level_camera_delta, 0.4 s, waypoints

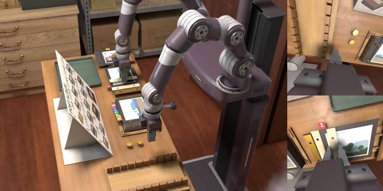R -78 1224 1647, 1 100 0, -27 0 96, 23. L 48 1162 1175, 0 100 1, -26 0 96, 0. Base. Camera 2129, 1 63 78, 100 -2 0

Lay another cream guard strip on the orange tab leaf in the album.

R501489499500500500492 L500500500500500500503 B500500500
